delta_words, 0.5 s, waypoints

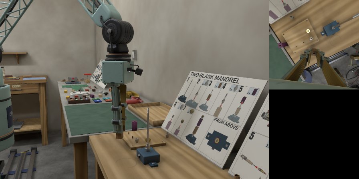R -56 265 838, 1 100 0, -29 0 -96, 21. Camera 346, 0 15 99, 100 0 0

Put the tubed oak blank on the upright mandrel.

R right 61 up 159 near 61 ccw 33 close 9
